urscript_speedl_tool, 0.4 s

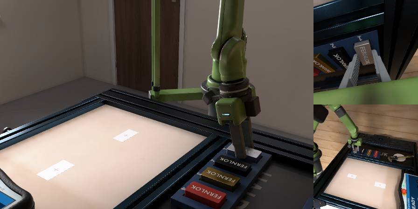R 198 414 704, 21 97 -14, 57 -1 82, 33. Camera 431, 0 39 92, 100 0 0

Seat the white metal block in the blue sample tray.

speedl(in_tool([0.001, 0.000, 0.003, 0.00, 0.00, 0.00]), a=5)
rq_move(137)
